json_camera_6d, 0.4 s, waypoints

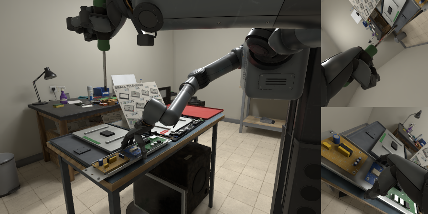R -106 195 735, 4 99 16, -78 -7 62, 96, tips 17 -5 123, 30 113 119, 6 113 120, -19 114 117. L -194 -165 370, -98 16 -8, 10 9 -99, 0, tips 23 -35 94, 25 -44 66, 6 -39 66, -13 -38 60. Base. Camera 370, -1 -98 -22
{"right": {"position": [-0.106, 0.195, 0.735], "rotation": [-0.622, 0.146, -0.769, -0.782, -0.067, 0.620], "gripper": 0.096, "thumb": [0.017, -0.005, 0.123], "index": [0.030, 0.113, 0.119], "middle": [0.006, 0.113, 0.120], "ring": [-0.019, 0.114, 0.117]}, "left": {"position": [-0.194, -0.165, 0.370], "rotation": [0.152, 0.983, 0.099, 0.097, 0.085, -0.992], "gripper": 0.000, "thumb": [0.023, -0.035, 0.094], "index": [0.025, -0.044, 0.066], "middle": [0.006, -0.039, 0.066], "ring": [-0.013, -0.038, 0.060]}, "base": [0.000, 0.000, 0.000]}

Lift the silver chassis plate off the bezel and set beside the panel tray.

{"right": {"position": [-0.106, 0.195, 0.735], "rotation": [-0.623, 0.145, -0.769, -0.782, -0.069, 0.620], "gripper": 0.088, "thumb": [0.017, 0.000, 0.124], "index": [0.030, 0.111, 0.120], "middle": [0.006, 0.112, 0.120], "ring": [-0.019, 0.113, 0.117]}, "left": {"position": [-0.194, -0.165, 0.369], "rotation": [0.153, 0.983, 0.099, 0.097, 0.085, -0.992], "gripper": 0.000, "thumb": [0.023, -0.036, 0.094], "index": [0.025, -0.045, 0.064], "middle": [0.006, -0.037, 0.060], "ring": [-0.013, -0.038, 0.060]}, "base": [0.000, 0.000, -0.001]}
